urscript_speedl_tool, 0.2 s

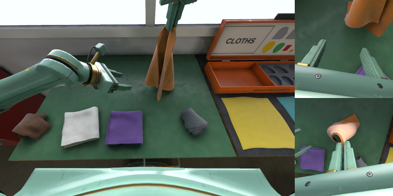R 69 141 338, -2 96 27, 92 -9 38, 4. L -99 335 299, 55 71 45, 59 5 -81, 71. Base. Head 0 57. Camera 1282, 0 84 54, 100 0 0

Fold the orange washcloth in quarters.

speedl(in_tool([0.014, -0.006, -0.002, -0.05, 0.08, 0.43]), a=5) # right
rq_move(242) # right
speedl(in_tool([0.019, 0.027, 0.036, 0.07, 0.34, -0.19]), a=5) # left
rq_move(90) # left
set_base([0.000, 0.000, 0.00])
set_head([0.00, 0.00])
